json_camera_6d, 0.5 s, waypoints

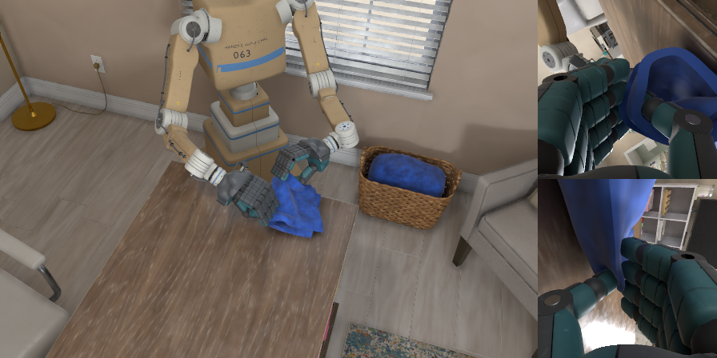R -6 103 1655, 82 57 5, 40 -51 -76, 1, tips 0 -25 177, 43 2 183, 14 2 183, -14 2 183, -43 2 183. L 48 -16 1742, -84 52 -15, 43 81 39, 1, tips 0 19 180, 43 -8 184, 14 -8 184, -14 -8 184, -43 -8 184. Camera 2145, 0 -68 -73
{"right": {"position": [-0.006, 0.103, 1.655], "rotation": [0.414, -0.643, 0.645, 0.400, -0.508, -0.763], "gripper": 0.001, "thumb": [0.000, -0.025, 0.177], "index": [0.043, 0.002, 0.183], "middle": [0.014, 0.002, 0.183], "ring": [-0.014, 0.002, 0.183], "little": [-0.043, 0.002, 0.183]}, "left": {"position": [0.048, -0.016, 1.742], "rotation": [-0.323, -0.262, 0.909, 0.432, 0.814, 0.388], "gripper": 0.001, "thumb": [0.000, 0.019, 0.180], "index": [0.043, -0.008, 0.184], "middle": [0.014, -0.008, 0.184], "ring": [-0.014, -0.008, 0.184], "little": [-0.043, -0.008, 0.184]}}

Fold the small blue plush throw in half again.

{"right": {"position": [-0.014, 0.108, 1.664], "rotation": [0.411, -0.641, 0.648, 0.417, -0.500, -0.759], "gripper": 0.000, "thumb": [0.000, -0.008, 0.171], "index": [0.043, -0.007, 0.179], "middle": [0.014, -0.007, 0.179], "ring": [-0.014, -0.007, 0.179], "little": [-0.043, -0.007, 0.179]}, "left": {"position": [0.041, -0.014, 1.753], "rotation": [-0.273, -0.204, 0.940, 0.450, 0.837, 0.312], "gripper": 0.000, "thumb": [0.000, -0.007, 0.168], "index": [0.043, 0.003, 0.179], "middle": [0.014, 0.003, 0.179], "ring": [-0.014, 0.003, 0.179], "little": [-0.043, 0.003, 0.179]}}
